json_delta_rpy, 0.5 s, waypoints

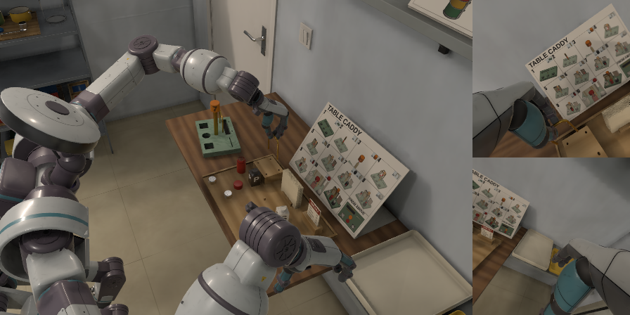R 675 -498 336, 0 0 -100, 100 0 0, 119, tips 21 -13 152, 30 130 154, 6 130 155. L 847 172 189, 1 0 -100, -99 -13 -1, 2, tips 21 -46 153, 33 -68 154, 9 -68 154. Camera 386 -908 1122, 21 71 -67, 96 -28 0

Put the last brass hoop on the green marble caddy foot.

{"right": {"position": {"x": 0.2, "y": 1.2, "z": 0.8}, "thumb": {"thumb_x": -0.1, "thumb_y": 0.1, "thumb_z": 0.0}}, "left": {"position": {"x": -55.2, "y": 178.8, "z": 23.7}, "rotation": {"roll": 0.1, "pitch": 0.4, "yaw": -7.0}, "thumb": {"thumb_x": 0.8, "thumb_y": -7.4, "thumb_z": -1.8}, "index": {"index_x": -0.7, "index_y": 3.9, "index_z": -1.3}, "middle": {"middle_x": -0.3, "middle_y": 3.9, "middle_z": -1.7}}}
